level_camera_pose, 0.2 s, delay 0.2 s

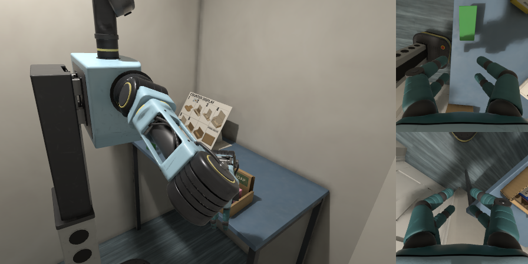R 107 561 594, 7 100 -2, 21 0 98, 28, tips 19 -22 131, 19 22 131, -19 22 131, -19 -22 131. L -196 540 1193, -1 100 -8, 70 6 72, 50, tips 19 33 131, 19 -33 131, -19 -33 131, -19 34 131. Base. Camera 1457, 2 39 92, 100 -6 0
R527640399507600498521500598028t500500500i500500500m500500500r500500500 L451635548499600492570506572050t500500500i500500500m500500500r500500500 B500500500

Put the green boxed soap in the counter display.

R527640399507600498521500598027t500500501m500500501 L440637562494600493569509572051i500501500
